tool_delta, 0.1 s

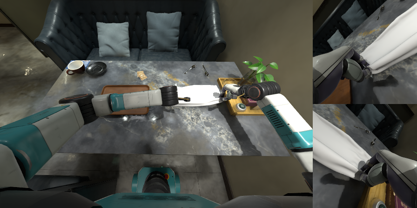R 400 518 367, 0 100 0, -6 0 100, 0, tips 16 40 121, 23 56 121, 6 55 123, -8 29 64, -17 31 57. L 56 519 345, 0 100 0, 7 0 -100, 0, tips 18 -43 120, 24 -56 122, 6 -53 122, -8 -29 64, -17 -31 57. Camera 563, 0 85 53, 100 0 0

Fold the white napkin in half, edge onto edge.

R500498502501500500500t501512496i499493498m500494497r500500499l501500501 L500502501500500500500t499491497i498507498m500506497r500500499l501500501
